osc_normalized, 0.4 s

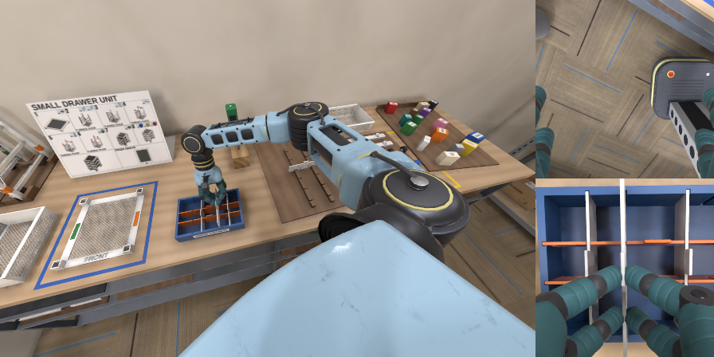R 471 -125 858, -27 15 -95, 48 88 0, 0, tips 19 -7 130, 19 6 130, -19 6 130, -19 -7 131. L 377 427 1142, 0 0 -100, 0 -100 0, 112, tips 19 66 131, 19 -66 131, -19 -66 131, -19 66 131. Base. Head -41 53. Camera 107 -47 1401, 45 -40 -80, -66 -75 0

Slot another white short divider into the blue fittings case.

[-0.022, 0.006, -0.013, 0.007, -0.010, 0.006, 1.00, 0.000, 0.000, 0.000, 0.000, 0.000, 0.000, 0.000, 0.000, 0.000, 0.000, 0.000, 0.000, 0.000, 0.000, 0.000, 0.000, 0.000, 0.000, -1.00, 0.000, 0.000, 0.000, 0.000, 0.000, 0.000, 0.000, 0.000, 0.000, 0.000, 0.000, 0.000, 0.000, 0.000, 0.000, 0.000, 0.000]
